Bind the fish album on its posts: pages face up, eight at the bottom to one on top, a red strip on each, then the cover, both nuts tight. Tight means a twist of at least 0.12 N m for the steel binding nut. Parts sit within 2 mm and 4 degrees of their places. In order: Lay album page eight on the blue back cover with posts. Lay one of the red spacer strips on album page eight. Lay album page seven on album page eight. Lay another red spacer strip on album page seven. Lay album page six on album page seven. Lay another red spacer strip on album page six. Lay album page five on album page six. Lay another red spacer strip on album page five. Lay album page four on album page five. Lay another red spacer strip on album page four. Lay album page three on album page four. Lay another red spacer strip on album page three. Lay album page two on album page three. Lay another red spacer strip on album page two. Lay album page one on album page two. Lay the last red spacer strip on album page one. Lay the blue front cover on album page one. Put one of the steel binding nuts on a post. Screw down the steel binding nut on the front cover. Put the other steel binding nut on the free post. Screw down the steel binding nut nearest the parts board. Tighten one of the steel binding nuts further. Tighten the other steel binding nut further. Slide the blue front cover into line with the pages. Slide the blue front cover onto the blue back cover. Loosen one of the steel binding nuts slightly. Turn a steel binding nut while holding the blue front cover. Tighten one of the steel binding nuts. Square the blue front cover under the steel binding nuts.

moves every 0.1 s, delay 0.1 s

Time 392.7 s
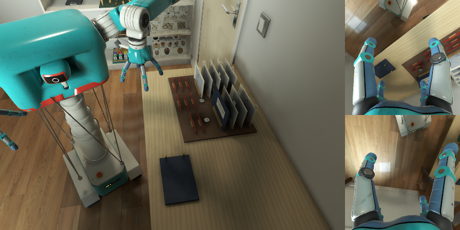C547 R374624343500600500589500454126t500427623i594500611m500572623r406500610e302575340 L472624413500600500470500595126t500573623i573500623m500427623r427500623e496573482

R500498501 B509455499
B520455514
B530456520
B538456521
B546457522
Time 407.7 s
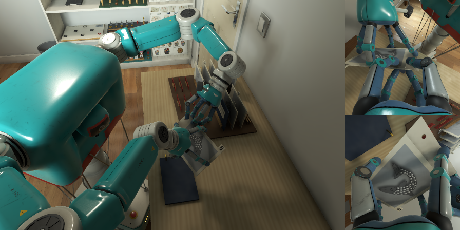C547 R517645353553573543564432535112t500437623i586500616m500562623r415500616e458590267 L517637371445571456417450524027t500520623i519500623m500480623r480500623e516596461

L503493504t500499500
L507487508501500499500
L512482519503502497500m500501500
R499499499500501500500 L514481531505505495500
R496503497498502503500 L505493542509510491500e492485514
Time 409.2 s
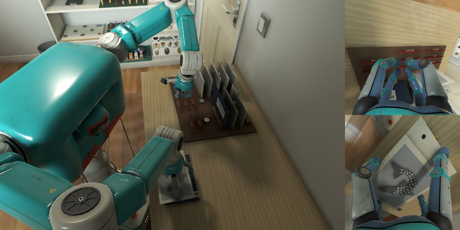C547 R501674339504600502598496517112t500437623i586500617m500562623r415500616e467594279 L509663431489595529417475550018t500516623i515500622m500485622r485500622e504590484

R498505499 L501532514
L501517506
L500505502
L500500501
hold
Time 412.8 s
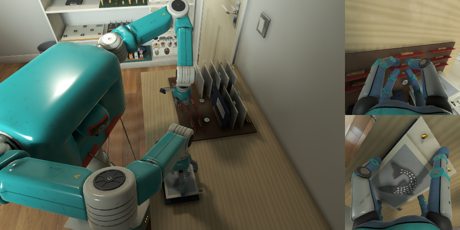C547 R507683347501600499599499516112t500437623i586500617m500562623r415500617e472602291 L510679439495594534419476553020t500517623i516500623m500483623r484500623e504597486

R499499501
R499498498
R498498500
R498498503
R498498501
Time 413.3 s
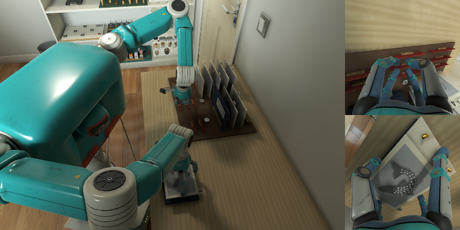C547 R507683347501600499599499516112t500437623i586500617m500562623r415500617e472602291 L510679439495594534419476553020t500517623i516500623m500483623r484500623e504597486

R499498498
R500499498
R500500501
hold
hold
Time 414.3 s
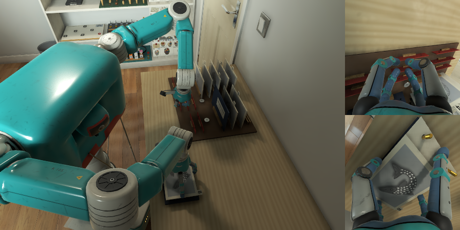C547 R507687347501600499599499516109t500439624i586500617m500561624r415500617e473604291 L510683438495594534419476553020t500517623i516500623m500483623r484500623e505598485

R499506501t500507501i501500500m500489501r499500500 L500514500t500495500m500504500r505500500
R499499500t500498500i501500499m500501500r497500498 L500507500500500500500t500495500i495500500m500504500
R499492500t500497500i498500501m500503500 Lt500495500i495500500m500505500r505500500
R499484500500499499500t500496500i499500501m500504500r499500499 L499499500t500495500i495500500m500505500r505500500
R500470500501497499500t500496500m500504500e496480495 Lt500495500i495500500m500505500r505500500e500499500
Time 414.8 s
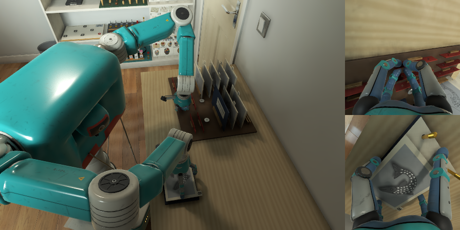C547 R507688347501600499599499516115t500436624i584500618m500564623r415500617e473606292 L510689438494594534419476553009t500510623i511500623m500488623r489500623e508603483

R499459498502493498500t500499500i513500490m500497500r489500492e494474491 L499497500i494500500m500505500
R499460495505484496500t500514500m500488500r489500492 L499491500t500499499i498500499m500502499r502500499
R499467493509475494500t500513500 L499483500t500490493i485500490m500515491r516500490
R499470491512469492500t500508499m500489500 L498472496t500481486i473500479m500526480r528500479
R499471491513466492500t500502499m500489500 L497462492500499501500t500476482i467500471m500532472r533500471
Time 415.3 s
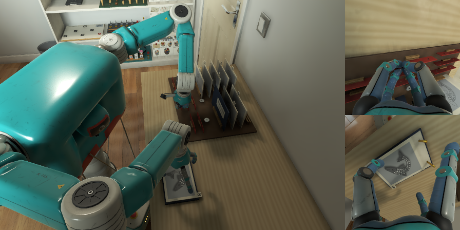C547 R507669345508599511589488544097t500445624i595500609m500556623r404500609e468596282 L510685438494594534419476553002t500507623i507500623m500492623r492500623e507601484

R499471490513465492500t500502500m500488500 L496451481497496503500i469500473
R500471490513465491500t500504500m500488497e482506470 L497445468494491504500m500530474r531500473e499473491
R500472490513465491500t500507500m500488493e484508475 L499449455491484507500t500479484
R500473491513465491500t500509500m500488489 L502460446487478510500
R500476493513465491500t500509498m500489490 L504476445485476512500
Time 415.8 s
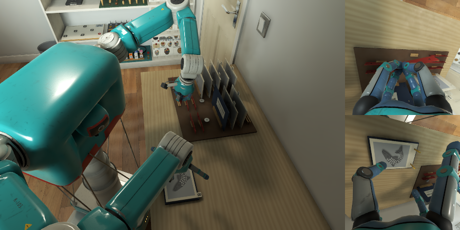C547 R507654340507591540540460583073t500451623i596500609m500537619r404500609e459599264 L509659420481596520412474540000t500506622i506500622m500493622r493500622e506589480

R500480496512466491500t500508496m500489494 L505488448485475512500
R499489501509473493500t500510493m500496498 L506495449485474511500
R499497505507481495500t500512491m500496500 L506497449484475511500
R499500505504490497500t500513492 L506498450484475511500
R499501503t500509495 L506498450484475511500e507514491
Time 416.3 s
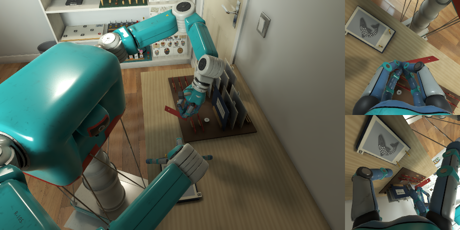C547 R507648340494582557492443582046t500468615i596500609m500527611r404500609e457608261 L512654390460589478408460505000t500505621i506500622m500493622r493500622e512594471

R499500502500499500500t500503500m500496498 L505498450484474511500e506512491
Rt500501501i498500502m500488494r503500503 L505499450484474511500
Rt500497500i500500499m500499500r500500499 L505500450484474511500
Rt500502498m500503501 L504499451485475511500
Rm500506503r499500499 L503499457487478509500
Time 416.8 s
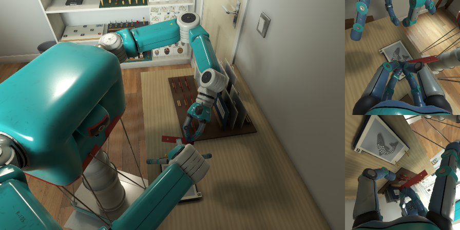C547 R507648340493582557490443581035t500472613i595500610m500520609r405500610e458609261 L515653361464567435424439478000t500505621i506500622m500493622r493500622e516602465

Ri503500497r497500497 L502499466489483507500
Ri503500497 L500499480493490504500
Rr497500497 L499500492497495501500
Rr497500497 L499499498
L499499500499500500500t500480485m500531473
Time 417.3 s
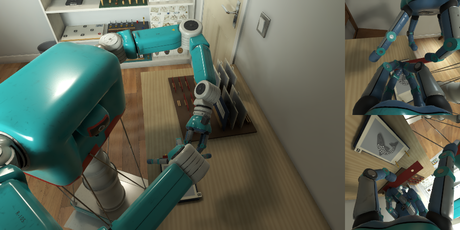C547 R507648340494582557490443582037t500475611i593500611m500525611r406500610e458609261 L516653347475555420436428471000t500505621i506500622m500493622r493500622e518607460

hold
hold
hold
hold
hold
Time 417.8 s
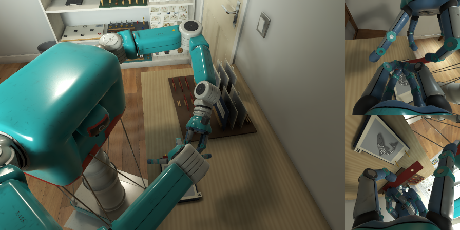C547 R507648340494582557490443582037t500475611i593500611m500525611r406500610e458609261 L516653347475554420436428472000t500505621i506500622m500493622r493500622e518607460

L499499501
hold
hold
hold
R501500502499502501500
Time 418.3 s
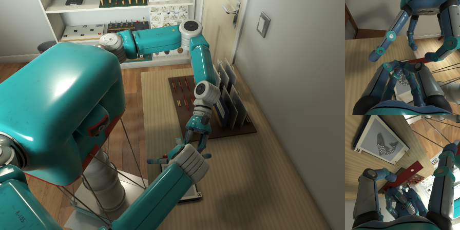C547 R507648340494582557490443582037t500475611i593500611m500525611r406500610e458609261 L516653347474554420436428472000t500505621i506500622m500493622r493500622e518607460

R503502504498503502500
R502506507498502501500
R500510508499501501500t500504500i503500497m500496500r498500498
R499508506t500505500m500495500
R499504503m500495500
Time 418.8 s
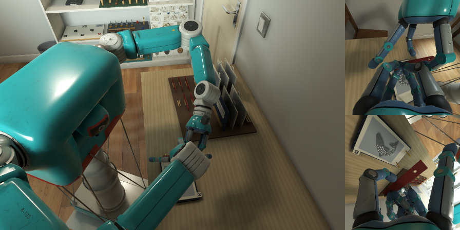C547 R508652343493583555494445583033t500477611i593500611m500523611r406500611e460610264 L516653347475554420436428472000t500505621i506500622m500493622r493500622e518607460

Rt500504500m500495500
R499499501m500495500
Rt500503500m500495500
Rt500504500m500495500
Rt500504500m500495500
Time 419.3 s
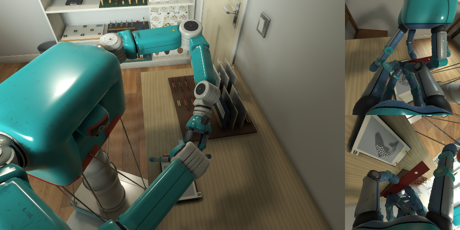C547 R508653344493583555494445583020t500482611i593500612m500516611r406500611e460611264 L516653347474554420436428472000t500505621i506500622m500493622r493500622e518607460

Rt500504500m500495500
Rt500501498i503500497m500497497r498500498
Rt500502497i501500499m500494495r500500499
Ri499500500r501500501 Lt500485490i475500481m499525480r525500481
Rt500505498i499500501m500493496r502500502 Lt500495497i491500495m500510495r509500495
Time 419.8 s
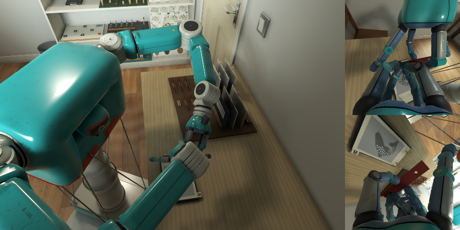C547 R508653344493583555494445583017t500483611i592500613m500514611r408500612e460611264 L516653347474554420436428472000t500505622i506500622m500493622r493500622e518607460

Ri498500501m500492496r502500502 Lt500501500i501500500m500499500r499500500
R499499500t500506497i498500501m500491495r503500502 Lt500502500i502500500m500498500r498500500
Rt500507496i497500502r504500503 Lt500503500i503500500m500497500r497500500
Ri494500504m500490494r503500502 Li503500500m500497500r497500500
hold
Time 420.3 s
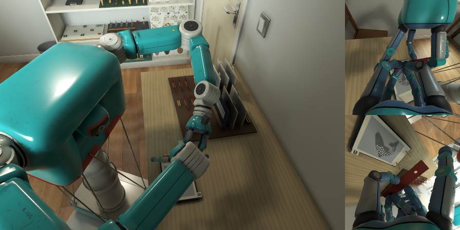C547 R508653344493583555494445583017t500484612i587500616m500514612r414500617e460611264 L516653347475554420436428472006t500509622i509500623m500490623r490500623e518607460

Ri494500503r501500500 Lt500501499m500498499r498500499
hold
Ri496500502r499500499 Lr500500499
Ri495500502 L499498502r500500501
L501494507m500501501r500500501
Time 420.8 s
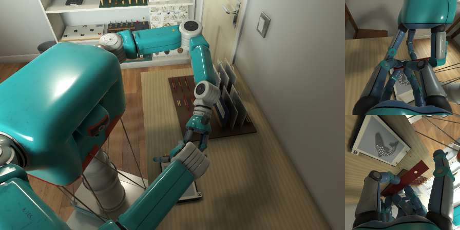C547 R508653344493583555494445583017t500484612i580500620m500514612r419500620e460611264 L516653347474554420436428472010t500510621i511500623m500488622r488500622e518607460

L503490514t500501501i502500500m500500501
Re500501500 L507485528501501499500t500502501r499500500e492492525
R499499502499500499500e501495501 L510482543502503498500t500502501i502500500m500499500e488491536
R498504508495500499500 L512485554503507495500t500502501e484495538
R498510517490499498500 L514492560505511492500t500506501i506500501m500495501r495500501e482495537
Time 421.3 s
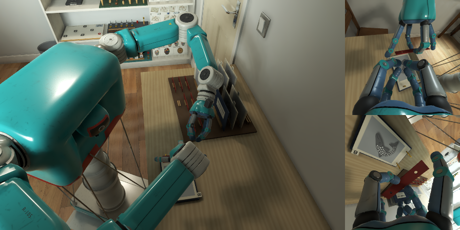C547 R508653344494584554494446584017t500484612i576500621m500514612r420500620e460610264 L520647363474556422434431472012t500512622i512500623m500487622r487500623e514604471

R497520531482497497500 L515497562507514490500m500495501e483494530
R496529542475496496500 L515499561508516489500r495500500e484494525
R495535547472497495500 L514501561508516489500t500502500i502500500e485494521
R496537544473497495500 L514501561508516488500e485493519
R496532531480497496500 L513501560508516488500m500499500e485492517
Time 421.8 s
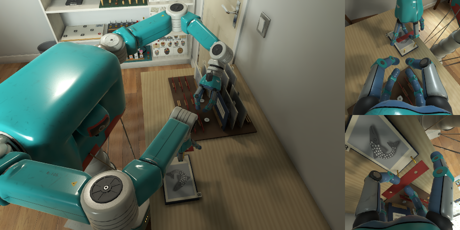C547 R506669364497599516487484598017t500484612i576500621m500514612r420500620e472603289 L529647397467572438416449485022t500518623i518500623m500483623r482500623e504601488

R497524519489498498500 L514501559508516488500
R499513508495500499500 L514501559509516488500
R499504503 L514501560509516488500
L513501560508516489500
L513500560508516488500
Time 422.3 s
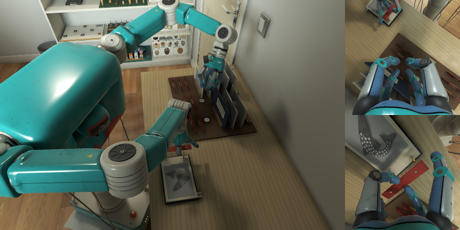C547 R506679370500600500485500599017t500484612i576500621m500514612r420500620e475606309 L537649431470587460405470506023t500518623i518500623m500482623r481500623e496598497

L514501560509516488500
L514501560509516488500
L513501559508516488500e485493510
L513501560508516488500
L513501560509516488500
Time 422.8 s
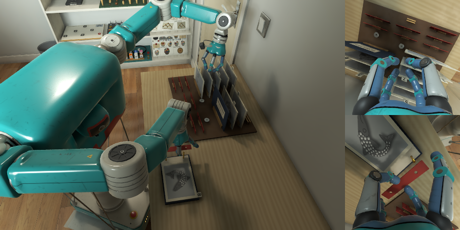C547 R506679370500600500485500599017t500484612i576500621m500514612r420500620e475606309 L545650465482597482406488532023t500518623i518500623m500482623r481500623e488595503

L513504559509515488500
L512509555508514489500
L510512548507513490500
L507510532504509493500
L503505516502504497500
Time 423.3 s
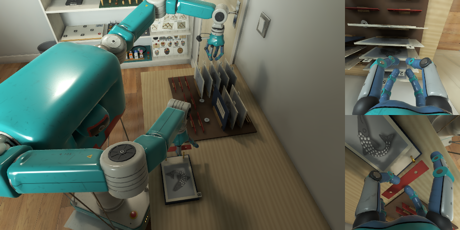C547 R506679370500600500485500599017t500484612i576500621m500514612r420500620e475606309 L552655495498600499417499555023t500518623i518500623m500482623r481500623e481595507

L501501506
L500499502501500499500
hold
hold
hold
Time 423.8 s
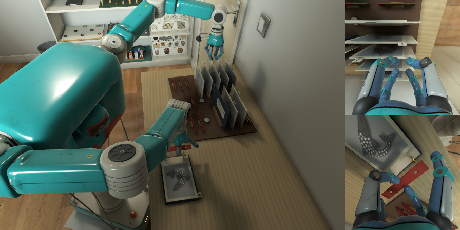C547 R506679370500600500485500599017t500484612i576500621m500514612r420500620e475606309 L552657498500600500418500557023t500518623i518500623m500482623r481500623e480595508

hold
hold
L500497499
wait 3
R498500497
R497502495501500499500
R495504493
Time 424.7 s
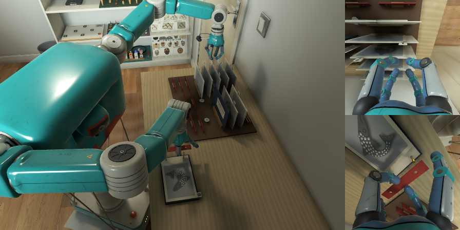C547 R506679370500600500485500599017t500484612i576500621m500514612r420500620e475606308 L553656498500600500418500557023t500518623i518500623m500482623r481500623e480595508

R495504492501500500500
R497502494
hold
R500500499
R500500499
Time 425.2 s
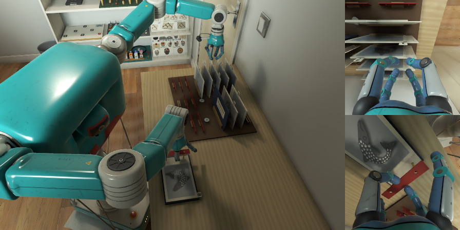C547 R504681367500600501485499599017t500484612i576500621m500514612r420500620e475607304 L553656497500600500418500557023t500518623i518500623m500482623r481500623e480595508

R499500501
R499499503
R499499501
R499499498
R499499499
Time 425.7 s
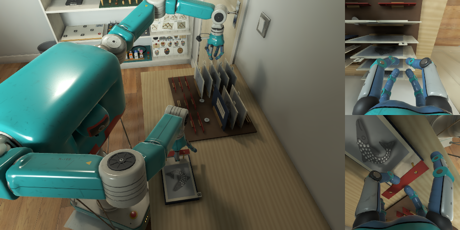C547 R504682367500600501485499599017t500484612i576500621m500514612r419500620e475607304 L552656498500600500418500557023t500518623i518500623m500482623r481500623e480595508

R498499502
R499499501
R499499498
R500499498
R500499501
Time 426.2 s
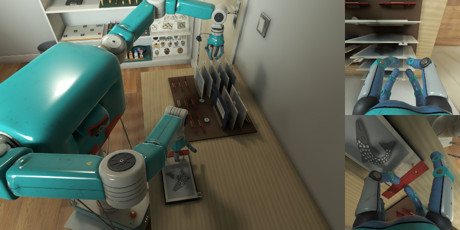C547 R504682367500600501485499599017t500484612i576500621m500514612r419500620e475607304 L553656498500600500418500557023t500518623i518500623m500482623r481500623e480595508

hold
hold
hold
R499501500
R500504500
R500503499
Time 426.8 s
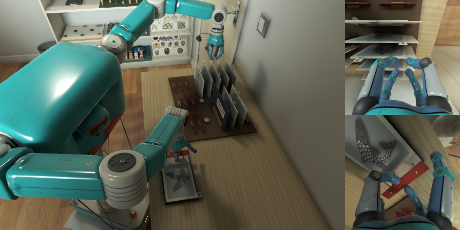C547 R504683367500600501485499599017t500484612i576500621m500514612r419500620e475608304 L553656498500600500418500557023t500518623i518500623m500482623r481500623e480595508

R501501499
R500500501
R499500503
R499500501 L499499500
R499500498
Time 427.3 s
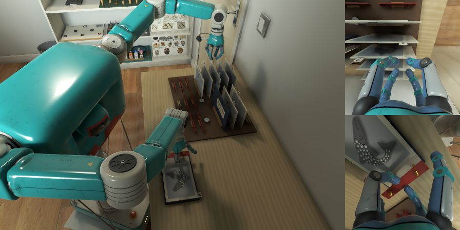C547 R504685367500600501485499599017t500484612i576500621m500514612r419500620e475609305 L553656497500600500418500557023t500518623i518500623m500482623r481500623e480595508

R498500500
R498500502
R498500501
R499499498
R500499499
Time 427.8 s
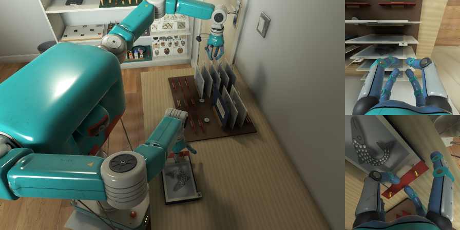C547 R504685367500600501485499599017t500484612i576500621m500514612r419500620e475609304 L552657497500600500418500557023t500518623i518500623m500482623r481500623e480595508

R500500501
hold
hold
hold
R499503500t500510492i502500500m500485489r495500497 L499505501
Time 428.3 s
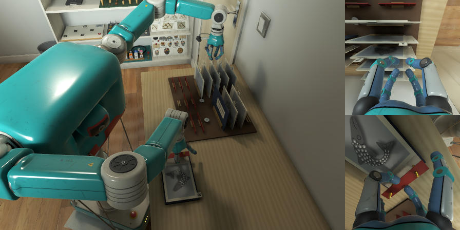C547 R504686367500600501485499599017t500484612i576500621m500514612r419500620e475610305 L552657497500600500418500557023t500518623i518500623m500482623r481500623e480595508

R499509500t500515488m500478482 L498513502500501501500
R499512501t500516487i501500500m500477480 L498519502
R500510501t500512491i499500500m500481486r499500499 L498521501t500496500i496500500m500505500r504500500
R499505500t500504497m500493496r502500501 L498515500t500495500i495500500m500506500
R499500500t500499500m500501500 L499508500t500495500i495500500r505500500
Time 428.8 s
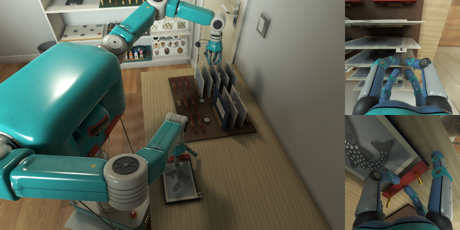C547 R504691367500600501485499599017t500484612i577500621m500514612r415500618e475613305 L552666498499600500418499558020t500517623i517500623m500483624r483500623e481597508

R499493500t500498500i501500500m500502500r502500501e500493500 Lt500495500i494500500m500506500r505500500
R500484500t500496500m500504500r500500501 Lt500495500i494500500m500506500r505500500
R500469499501501499500t500493500i505500498m500508500r497500498 L499498501t500495500i494500499m500506499r505500500
R500456497503504499500t500493500i511500494m500510500r492500494 L499497501t500498500i494500499m500502499r505500500
R501454492508512498500i511500493m500508499r492500494 L499490501i497500499m500504498r502500499
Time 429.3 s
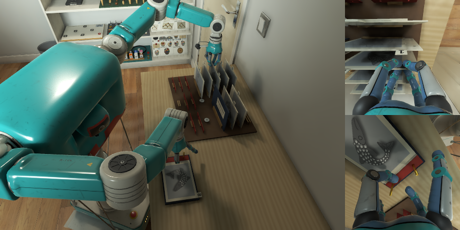C547 R504682367501600503486497599027t500479612i580500620m500519612r416500618e475608304 L552667498499600500418499558008t500510624i510500624m500489624r489500624e481598508

R502457487514520496500t500499499i508500494m500503499e490477460 L498480500t500490494i484500491m500518490r514500491e499498501
R502459482518526494500t500493500i504500497m500508500r494500496e484479451 L497463499t500481487i472500479m500530479r526500480e494490501
R502460481521529493500t500490505i504500497m500516509r492500493e479483448 L496450499t500476482i466500470m500535470r532500473e494486500
R502461480522530493500t500478512i505500496m500522512r494500495 L496442499r530500475e495487499
R503460480522531494500t500474510m500526509r495500496 L496441500
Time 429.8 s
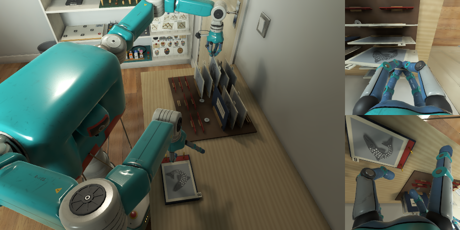C547 R506659359519594530527466590052t500468615i590500614m500534616r407500612e468597282 L551650498500600501418499558002t500508622i508500623m500492623r492500622e479594508

R504461482522531494500t500473506i503500497m500527504 L496444497499500501500
R505464483521531494500t500474502i504500497m500524502 L495450492499499502500
R507473488519527494500m500519500 L492466479498498504500
R510482494516523495500i503500497 L490483466497497506500
R509491498510515497500t500496499i503500497 L488495456497495507500
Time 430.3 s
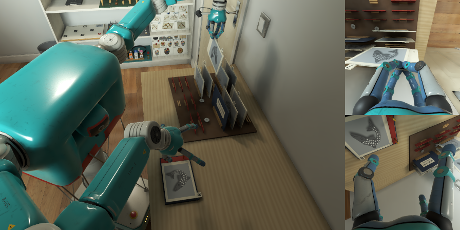C547 R510641350550575544559433545126t500430624i592500612m500571624r404500609e455593262 L548625491495600498417497556002t500507622i508500623m500492623r492500622e481590506

R506498500505507499500i503500497 L487501450497494508500
Ri502500498 L485504447496494509500
R500499501i502500498 L485504448495495509500e514499490
L486504448495495509500
L486504448496494509500
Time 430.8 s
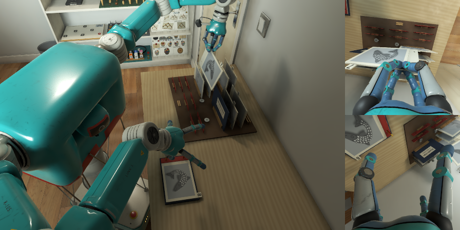C547 R512640350555571544562430534126t500427623i590500614m500573623r404500609e455595261 L540627463481598490413487547002t500507622i508500623m500492623r492500622e487590502

Ri504500497 L486505448496494509500
L486504448495494509500
L485503448495494509500
Ri503500497 L485503448496495509500
Ri503500497 L486504449496495509500t500479485r529500476e518503480
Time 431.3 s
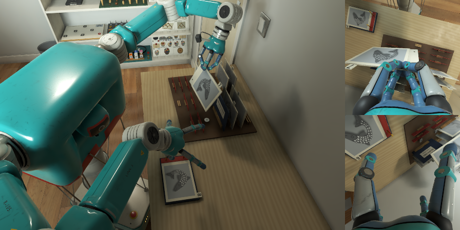C547 R512640350555571544563430534126t500427623i593500611m500573623r404500609e455595261 L533631433466592480411476539002t500507622i508500623m500492623r492500622e497592494

Ri503500497 L486504448495494509500e517504480
L486504448495494508500e517506479
L486504449496494508500e517507477
L486504449496494509500e517506474
L486504448496494509500
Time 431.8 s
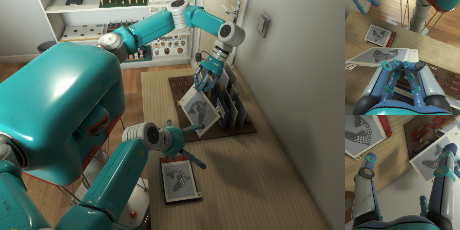C547 R512640350555571544563430534126t500427623i593500611m500573623r404500609e455595261 L525634404454583469412463531002t500507622i508500623m500492623r492500622e507595482

L486504448495494508500
L486504449495494508500
L487503455496495508500
L489502463497496506500
L493501477498497503500
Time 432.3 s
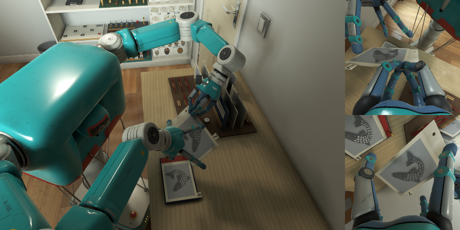C547 R512640350555571544563430534126t500427623i593500611m500573623r404500609e455595261 L517637376445573458416452526002t500507622i508500623m500492623r492500622e515601466

L496500490498499502500e502500493
L498499497
hold
Li467500470m501534470r529500477
hold
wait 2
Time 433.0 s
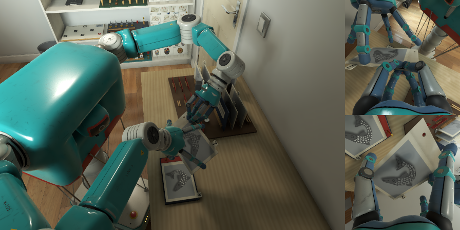C547 R512640350555571544562430534126t500427623i593500611m500573623r404500609e455595261 L516637372444570456417450525002t500507622i508500623m500492623r492500622e517601462

L500499501
hold
L499499501
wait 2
R499501504500502502500
R500505508501503504500
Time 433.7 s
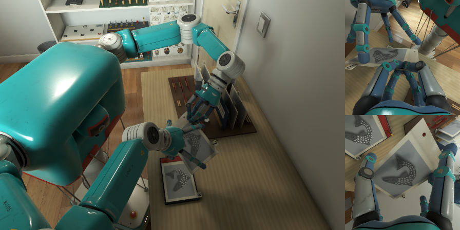C547 R512640350555571544563430534126t500427623i593500611m500573623r404500609e455595261 L516637372444570456417450525002t500507622i508500623m500492623r492500622e517602462

R503509509501503504500
R506511508t500505500m500496500
R505507506500501501500m500495500
R502503503t500505500
R500501502t500504500m500496500 Li467500469m501534470
